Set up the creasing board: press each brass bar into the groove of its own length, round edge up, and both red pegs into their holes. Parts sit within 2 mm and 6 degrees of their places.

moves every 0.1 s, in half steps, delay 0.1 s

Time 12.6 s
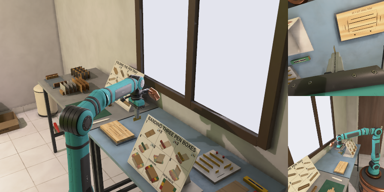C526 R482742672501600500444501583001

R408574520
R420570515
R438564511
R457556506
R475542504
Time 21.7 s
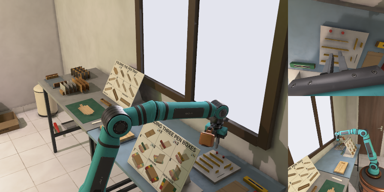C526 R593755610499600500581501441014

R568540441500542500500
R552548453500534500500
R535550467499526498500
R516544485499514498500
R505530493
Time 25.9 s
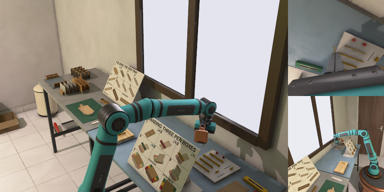C526 R578759631500600500595500469001

R426496577500452500500
R425498575500452500500
R426498571501452502500
R426498567503452500500
R424498565503452500500
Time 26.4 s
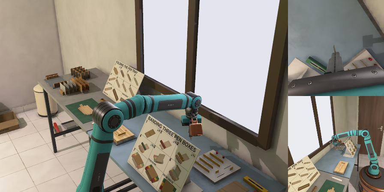C526 R562759650500600499600500507001

R422496562503452500500
R421498561500452500500
R419498559500452500500
R418498558500452500500
R417496556501452502500
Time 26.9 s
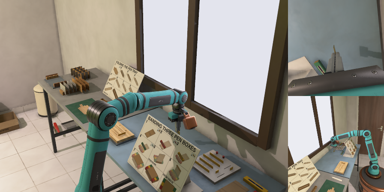C526 R544760665500600499589500545001

R416496552501452502500
R413496549501452502500
R411496545501452502500
R408496542501452502500
R407496541501452502500
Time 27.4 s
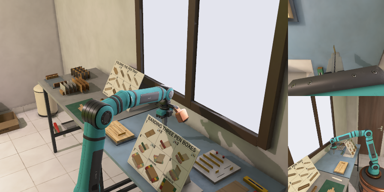C526 R524759677500600499565501576001

R406496539502452499500
R405496538502452499500
R402496535501452502500
R401496533501452502500
R400496531501452502500
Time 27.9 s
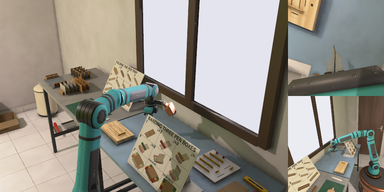C526 R503759687500600499531500595001

R396496530501452502500
R393498529501452502500
R392498528500452500500
R390496526500452500500
R389494527501452502500
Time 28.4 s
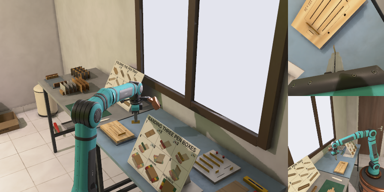C526 R479759695501600499492501600001

R386496530501452502500
R383498532501454502500
R384502531501456502500
R390506529501460502500
R409516521501468502500
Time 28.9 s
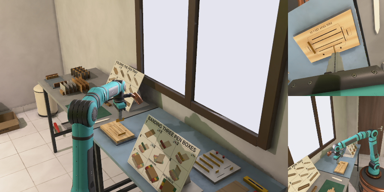C526 R452760703501600499456501590001

R431524516501478502500
R458526508501488502500
R478522505
R490514500
hold
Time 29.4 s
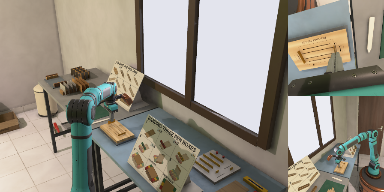C526 R440765706500600500444500583001

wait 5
R500498497
hold
hold
hold
R499506496
R499514496
R498518497
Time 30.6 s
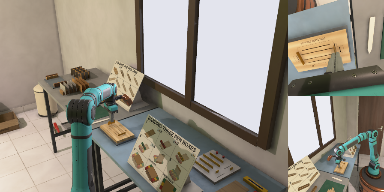C526 R440766706500600500444500583001

R499516498
R499512498
R499510498
R498506497
R498506497
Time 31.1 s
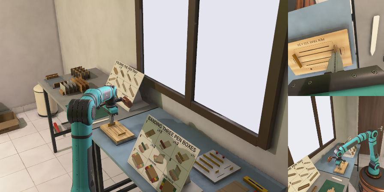C526 R440770706500600500444500583001

hold
hold
hold
R500506497
R500514497
R499518496
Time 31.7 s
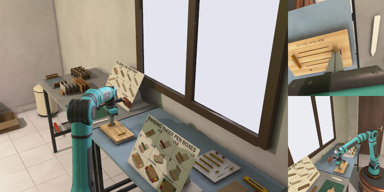C526 R440771706500600500444500583001

R499518496
R499518496
R499514496
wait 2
R499504498
R499496498497500500514
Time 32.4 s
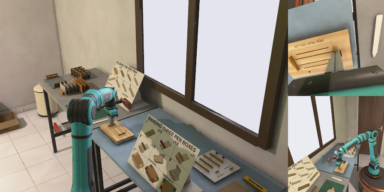C526 R440773706500600501444499583001

R500494497499500498507
R500494497500500500500
hold
hold
hold
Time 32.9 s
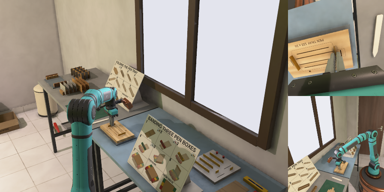C526 R440773706500600500444500583005

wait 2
R499474498
R505452496
R532432492
R564430484
R595446481
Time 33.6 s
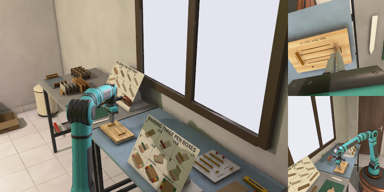C526 R442766706500600500444500583005

R612468477500500500508
R622486477
R625496474
R626498471
R623498466
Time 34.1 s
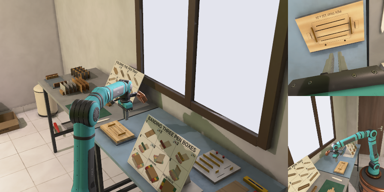C526 R467759701499600500444499583013

R622498457
R618498446
R614498437
R610498430
R607498425
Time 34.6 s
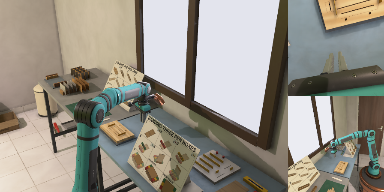C526 R495759690499600500444499583013

R604498419
R599498416
R595496411
R591496409
R590498408
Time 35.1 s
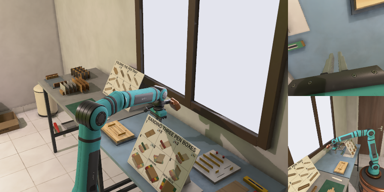C526 R519759672499600500444499583013

R588498405
R586498403
R585498401
R584498400
R584498400
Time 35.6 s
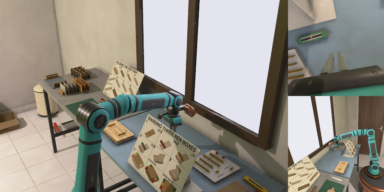C526 R539759650499600500444499583013

R583498398
R583498398
R583498398
R581498397
R581500397
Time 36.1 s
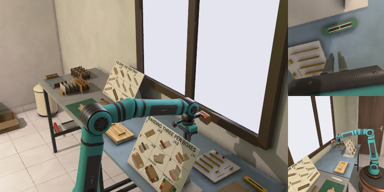C526 R558759627499600501444499583013

R580500398
R581500400
R581500400
R581502400
R576510406
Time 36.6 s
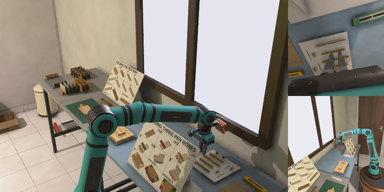C526 R576759603499600501444499583013

R568520418
R551534439
R533542458
R515540480
R505530491
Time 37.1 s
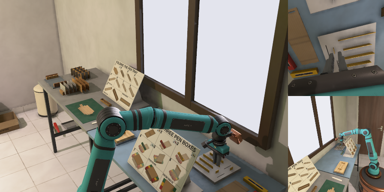C526 R590765586499600500444499583013

R499514498
hold
hold
R498498501
hold
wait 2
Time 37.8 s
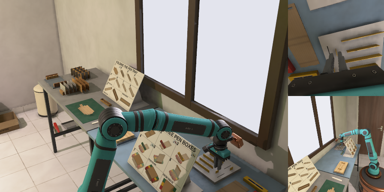C526 R591769585500600500444500583013

hold
R496498501
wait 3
R498510501
R500522503
R501528502
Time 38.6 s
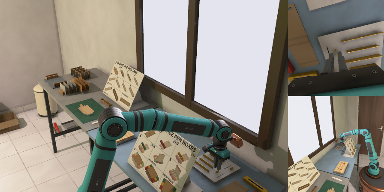C526 R591770585500600500444500583013

R500524500
R500514500
hold
hold
R497498500500500500487
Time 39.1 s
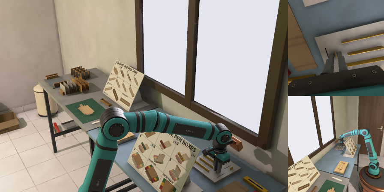C526 R591775585500600500444500583013

hold
hold
R500498500
hold
hold
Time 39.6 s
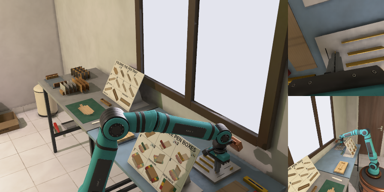C526 R591775585500600500444500583001

hold
R497476500
R494450502
R481420515
R465406530
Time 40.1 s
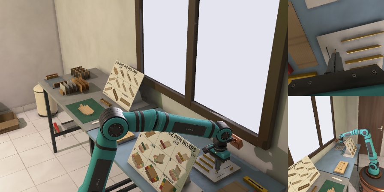C526 R591770586500600500444500583001

R443410553
R426424567
R414440579
R411450581
R410454582
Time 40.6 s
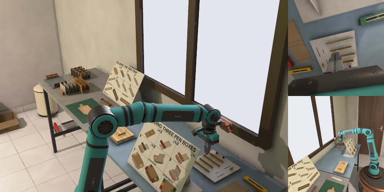C526 R577752600500600500444500583001

R410454582
R410454582
R411454584
R411454584
R409456585
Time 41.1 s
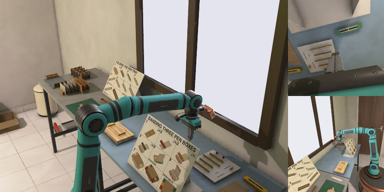C526 R556742620500600499444501583001

R409456585
R408460584
R407464582
R403468580
R399472578
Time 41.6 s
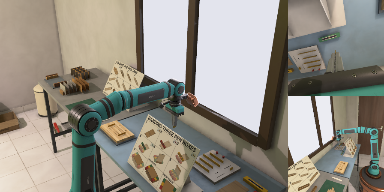C526 R536733640500600499444501583001

R396478578
R393486575
R391494572
R387504567
R385514561
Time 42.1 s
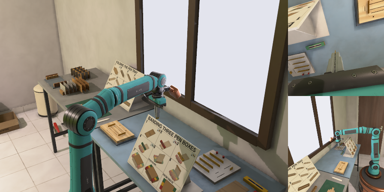C526 R512730658500600499444501583001

R386528553
R390540545
R393556532
R395568522
R397576518
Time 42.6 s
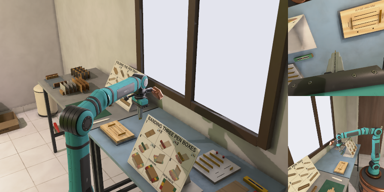C526 R487739669500600499444501583001

R398578517
R407578515
R418576512
R435570508
R454560506
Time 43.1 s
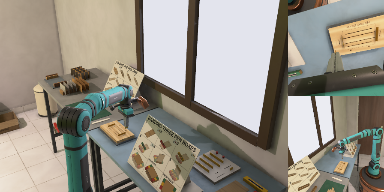C526 R465757674500600499444501583001

R474546503
R487530500
R495516497
hold
R499498498
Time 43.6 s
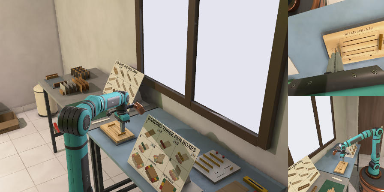C526 R461766674500600500444500583001

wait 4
R500496497
hold
hold
R499498496
hold
hold
R499506498
R500514500
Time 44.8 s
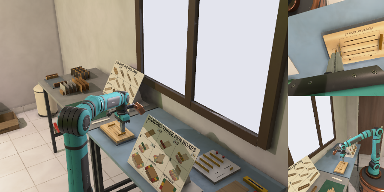C526 R461766674500600500444500583001

R500518500
R499516498
R498514497
R499510498
R500508500
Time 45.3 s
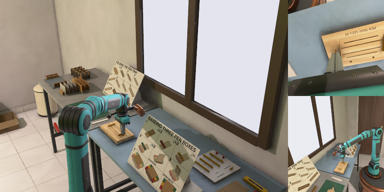C526 R461770674500600500444500583001

R499508498
hold
hold
hold
R500504497
R500510497
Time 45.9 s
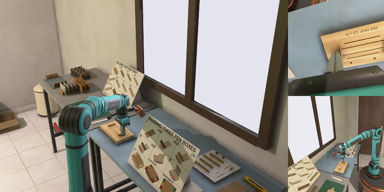C526 R461771675500600500444500583001

R500516497
R499518498
R499518498
R499514498
hold
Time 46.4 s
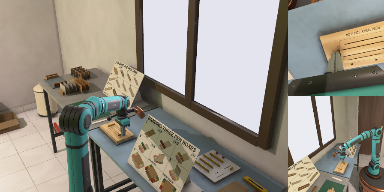C526 R461773675500600500444500583001

R500512497
hold
hold
R499504498
R498498497499500498514
R498496497499500498507
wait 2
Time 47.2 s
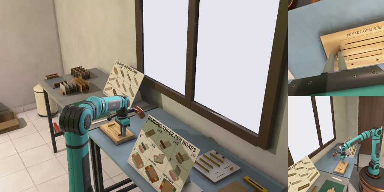C526 R461773674500600499444501583005

hold
hold
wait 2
R500474497
R505450496500502500500
R526422494501514502500
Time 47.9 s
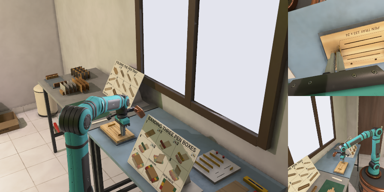C526 R461771675500600499444501583005

R551412493500528500500
R577418490500540500500
R591434489500546500508
R600450487500548500500
R600458487499548498500
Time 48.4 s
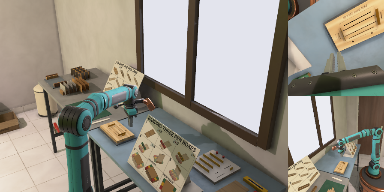C526 R476754673499600500468500595013

R597464484500548497500
R595468481499548498500
R594472476499548498500
R591476473499548498500
R588482469499548498500
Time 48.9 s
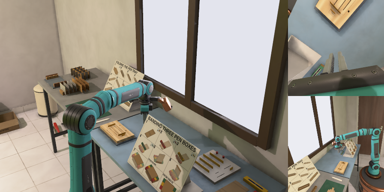C526 R498746668499600500506500600013

R586486467499548498500
R585492463499548498500
R583494460502548499500
R580496456502548499500
R578498456499546498500
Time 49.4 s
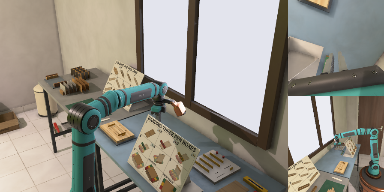C526 R518744660499600500544500590013

R576500455499546498500
R576500455499548498500
R574502451500548500500
R573504450500548500500
R573506450499548498500
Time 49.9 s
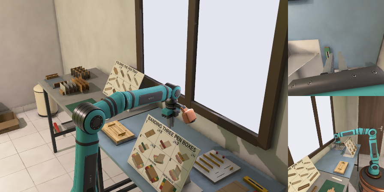C526 R536745650499600500575500567013

R573506450499548498500
R571508448499546498500
R570508447500546500500
R570508447500548500500
R571510448499548498500
